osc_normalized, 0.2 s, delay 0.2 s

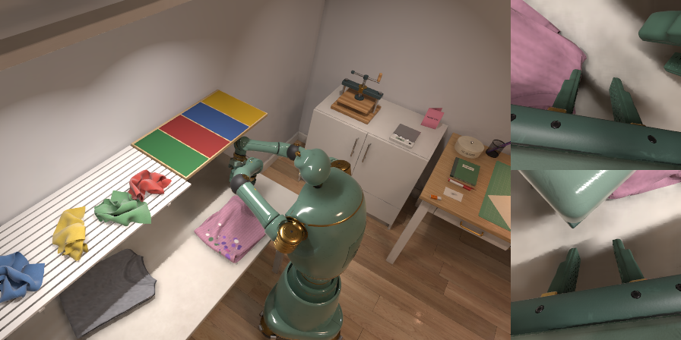R 615 -74 840, -11 43 -90, 1 90 43, 44. L 541 -45 814, 21 18 -96, 42 -90 -7, 39. Base. Camera -200 1054 2302, 37 -61 -70, -81 -58 8

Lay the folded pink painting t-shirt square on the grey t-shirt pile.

[0.025, -0.017, 0.005, -0.100, -0.104, -0.122, 0.11, -0.035, 0.036, 0.064, -0.006, -0.038, -0.184, 0.00, 0.000, 0.000, 0.000]
